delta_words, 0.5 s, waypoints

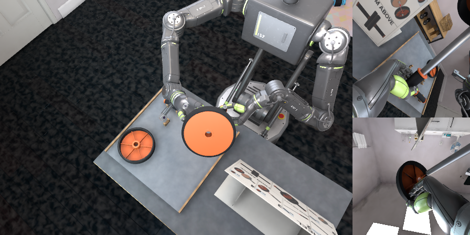R -31 769 367, -10 -77 -64, 84 27 -47, 3, tips 14 35 124, 20 53 124, 4 54 125, -13 56 120, -28 53 108. L 101 978 494, -93 23 28, 8 -62 78, 26, tips 16 -26 124, 20 -67 125, 4 -67 125, -12 -65 122, -28 -63 109. Base. Camera 1156, -8 89 44, 100 8 0

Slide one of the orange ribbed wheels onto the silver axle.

R right 4 down 8 away 5 tipnear 1 cw 2 tipright 2 close 3t507532484i500487494m500495498r501492496l500502501 L right 0 tipaway 0 close 14t499468488i500519494m501510497r501505499l500500500 B500501500
